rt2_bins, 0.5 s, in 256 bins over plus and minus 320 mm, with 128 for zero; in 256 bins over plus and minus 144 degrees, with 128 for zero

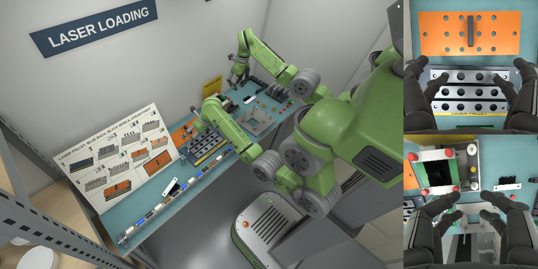R 592 -99 166, 6 0 -100, -3 -100 0, 30, tips 19 -23 146, 18 23 146, -18 23 146, -18 -23 146. L 547 207 52, 37 1 -93, 4 -100 1, 126, tips 18 75 144, 18 -74 144, -18 -48 146, -18 49 147. Base. Camera 17 624 874, 48 -40 -78, -64 -77 0

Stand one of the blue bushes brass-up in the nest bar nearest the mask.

0 128 128 128 128 128 128 195 128 128 128 128 128 128 128 128 128 128 128 128 124 134 151 128 129 128 81 128 124 128 128 135 128 128 135 128 128 121 128 128 128 128
